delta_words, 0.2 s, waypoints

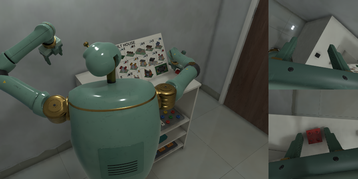R 348 902 1413, 32 87 38, 77 0 -64, 50. L -421 608 1058, -9 90 42, 60 -29 75, 73. Base. Camera 926, 1 61 79, 100 -2 0

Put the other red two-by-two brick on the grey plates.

R near 1 tipaway 0 close 40 L right 0 B500500500
